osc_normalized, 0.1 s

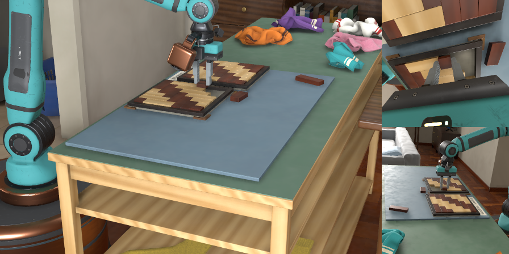R 658 -7 48, 0 0 -100, 97 -23 0, 29. Camera 938 -1744 612, -17 91 -38, 98 18 -1

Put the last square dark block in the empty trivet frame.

[-0.002, 0.005, -0.011, 0.002, -0.005, -0.003, 1.00]
